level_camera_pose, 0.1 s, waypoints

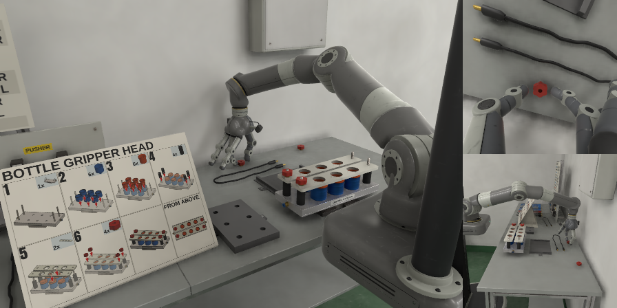R 19 494 1246, -1 100 0, -72 0 -70, 43, tips 0 -34 176, 30 125 156, 0 32 178, -30 125 157. Base. Camera 524, -1 36 93, 100 4 0
R505623562499600500428500430043t500500500i500500500m500500500r500500500 B500500500

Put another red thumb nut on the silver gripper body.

R505624561500600500428500431044t500499500i500501500m500501501r500500501
